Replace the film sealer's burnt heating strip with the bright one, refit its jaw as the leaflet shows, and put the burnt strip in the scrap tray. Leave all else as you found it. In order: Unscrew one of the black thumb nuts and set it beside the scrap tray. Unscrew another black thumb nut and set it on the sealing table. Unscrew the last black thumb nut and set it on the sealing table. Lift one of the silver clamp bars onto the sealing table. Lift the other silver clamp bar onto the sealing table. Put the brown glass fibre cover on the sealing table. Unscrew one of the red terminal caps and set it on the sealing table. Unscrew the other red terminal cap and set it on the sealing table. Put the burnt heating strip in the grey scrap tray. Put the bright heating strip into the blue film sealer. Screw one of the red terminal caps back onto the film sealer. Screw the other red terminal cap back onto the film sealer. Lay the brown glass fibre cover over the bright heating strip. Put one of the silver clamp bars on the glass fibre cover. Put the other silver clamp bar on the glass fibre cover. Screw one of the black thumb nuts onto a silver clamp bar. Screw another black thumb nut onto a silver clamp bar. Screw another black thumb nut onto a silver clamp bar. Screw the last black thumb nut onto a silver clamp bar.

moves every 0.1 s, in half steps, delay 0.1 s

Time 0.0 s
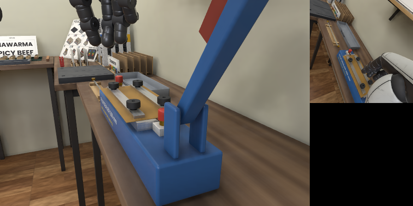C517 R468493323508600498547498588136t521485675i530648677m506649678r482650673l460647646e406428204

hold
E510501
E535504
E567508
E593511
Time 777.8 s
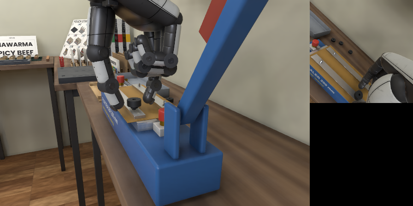C517 R490517340507600494580498560018t521539677i521595678m509562605r486557594l470556584e365458333

R500500498502428502500
R500500498502420502500
R500502498501416504500
R500500498501414504500
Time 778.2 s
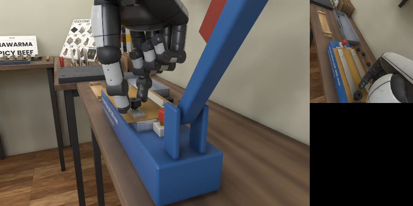C517 R490517338510599498535498594018t521539677i521595678m509562605r486557594l470556584e381458330

R502500500501420504500
R500500500501438504500
R500502500501458506500
R500500502501480504500
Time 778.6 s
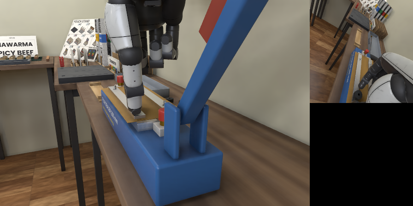C517 R491517337509600503482498598018t521539677i521595678m509562605r486557594l470556584e399462327

hold
R498498500500500502500
hold
R498500500500500502500t500506500i500495500
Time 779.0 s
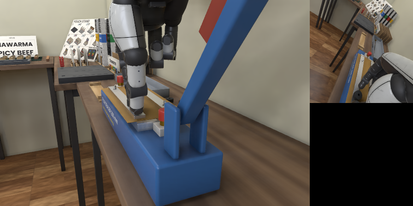C517 R492517337508600504477498597018t521539677i521595678m509562605r486557594l470556584e403464326

hold
Rt500505500i500494500
Rt500505500i501494500
Rt500505500i501494500
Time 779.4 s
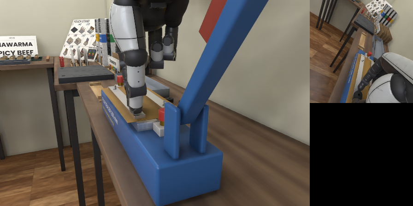C517 R492517337507600504477498597010t521544677i522589678m509562605r486557594l470556584e404464326

Rt500500499i501494500
Rt500502499i500499499
Rt500506498i500496498m500500499r500500499
Rt501511498i501493498m500500496r500500496l501500497
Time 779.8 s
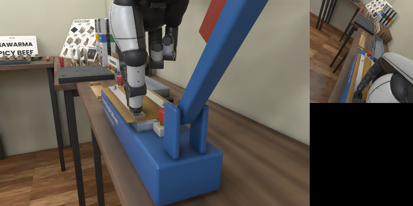C517 R492517337507600504477498597007t521545677i523585678m509562606r486557594l470556584e404464326

Rt501512497i501490497m500499495l501501496
Rm500500495r500500496
R498500500m500500495r500500496l501501496
Rm500500496r500500496
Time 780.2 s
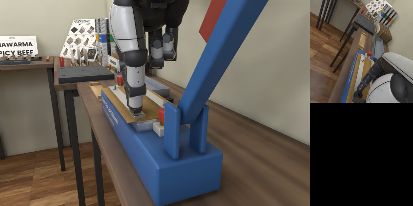C517 R492517337507600504477498597005t521547677i522584678m509562600r486557589l470557580e404464326

R498500500m500500496r500501496l500501497
Rm500500496r500501496l500500497
Rm500500496r500501496l500501497
R498500500500508500500m500500496r500501496l500501497
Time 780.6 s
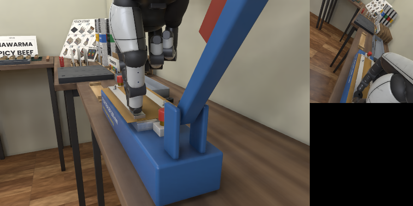C517 R491517337507600504477498597005t521547676i522584678m509562595r486558584l470557576e404464326

R498500500500526500500m500500496l500501497
R498500500500546500500m500501497r499502498l500501498
R498500502500560498500
R498498502498566498500
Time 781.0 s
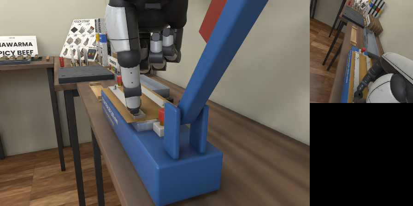C517 R491517338506600502502498600005t521547676i522584678m509563590r486560580l469559573e399462327

R498498500498568498500m500501499r500502499
R498498500501570496500
R498498500501570496500
R498498500499570496500
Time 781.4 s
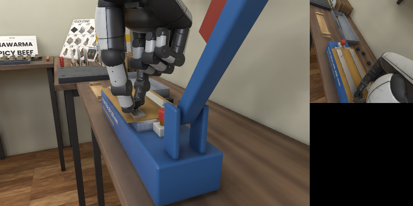C517 R491517339506600498550499587006t520547676i522584678m509564589r486561580l469559572e383458330

R498498502499570496500
R496498501499570496500
R496498501499570496500
R498498502496570497500
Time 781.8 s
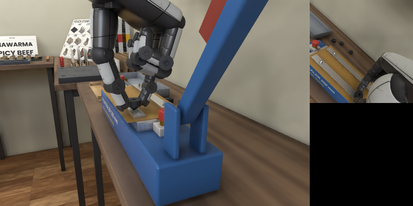C517 R491517340504600495587499550006t520547676i522585678m509564589r486561580l469559572e367458333

R498498502496568497500
R498498502496566497500
R498498502498568498500
R498500502498568498500
